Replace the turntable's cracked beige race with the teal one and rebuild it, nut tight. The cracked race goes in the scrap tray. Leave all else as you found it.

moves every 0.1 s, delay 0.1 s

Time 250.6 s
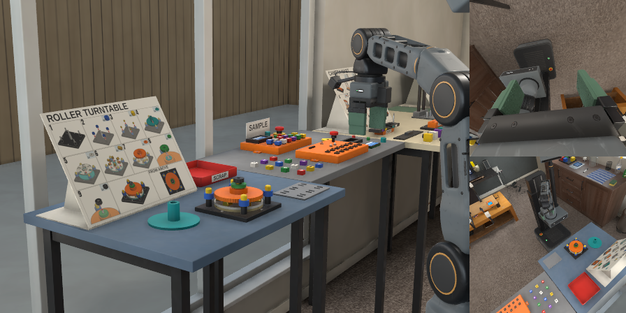C512 R575564616500600501560500580094e602536539

hold
R500498500
R500495500e500495500
R500490500e500488500
R500484500e500482500
R500479500e500480500
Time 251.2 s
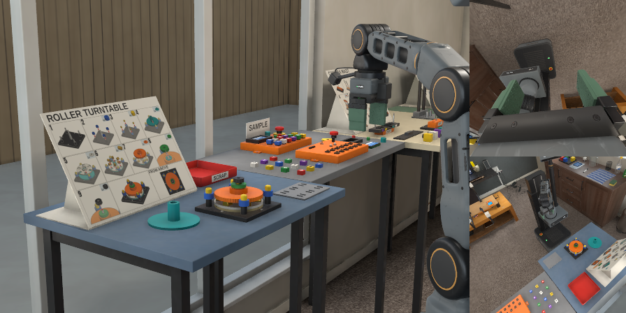C512 R575560616500600501560500580094e602532539

R500475500e500479501
R500473500e499479502
R500475500e500479501
R500478500e500479500
R500481500e500479500
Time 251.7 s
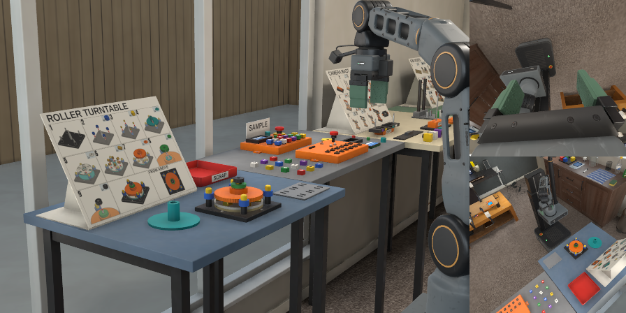C512 R575547616500600501560500580094e602521539

R500480500e500479500
R500478500e500479500
R500479500e500479500
R500481500e500479500
R500480500e500479500
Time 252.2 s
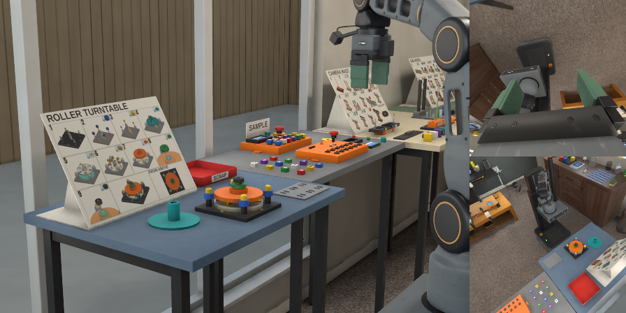C512 R575536616500600501560500580094e602510539

R500478500e500479500
R500479500e500479500
R500480500e500479500
R500480500e500479500
R500478500e500479500
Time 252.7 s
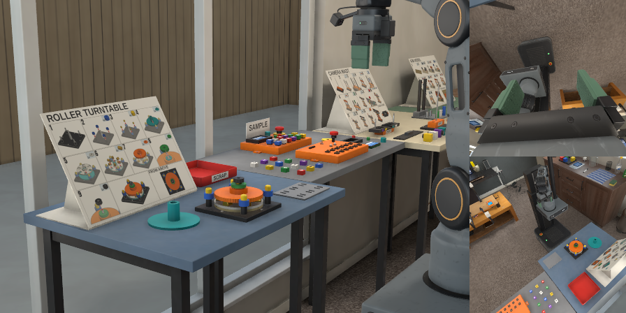C512 R575525616500600501560500580094e602499539

R500478500e500479500
R500480500e500479500
R500480500e500479500
R500480500e500479500
R500482500e500479499
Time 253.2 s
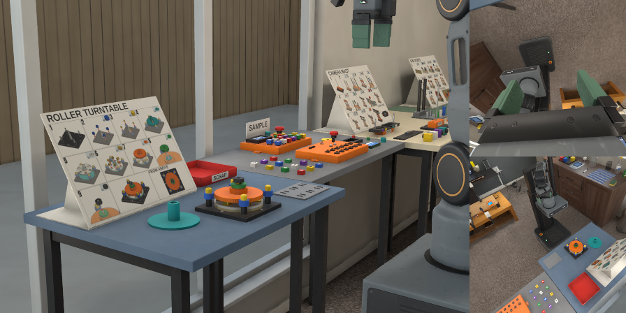C512 R575514616500600501560500580094e602488539

R500487500e501480499
R500492500e500487499
hold
hold
hold
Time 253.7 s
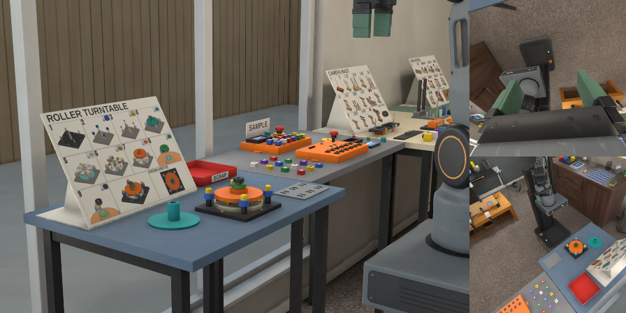C512 R575511616500600501560500580094e602483539

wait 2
B500500498
B500500490
B500500477
B500500463
R501500501 B500500452
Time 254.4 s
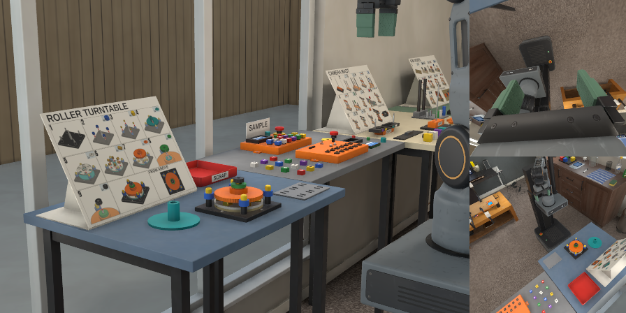C512 R581511618500600501564500577094e603483540

B500500442
B500500434
B500500428
B500500423
R501500500 B500500420
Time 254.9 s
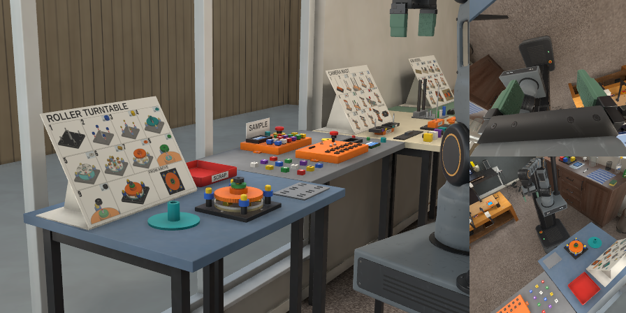C512 R606511624500600501581500559094e609483543

B500500420
B500500423
B500500427
B500500433
B500500441
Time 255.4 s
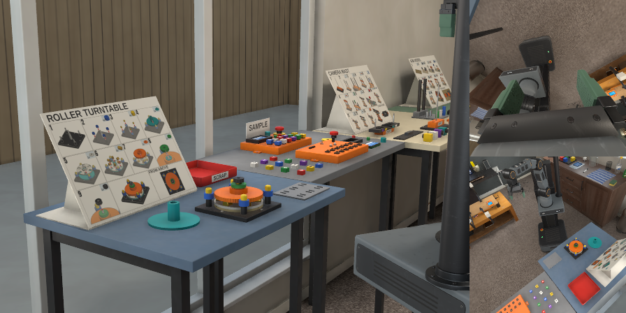C512 R635511623500600501594500535094e615483544

R499500500 B500500451
B500500462
B500500475
R499499500 B500500488
B503500497
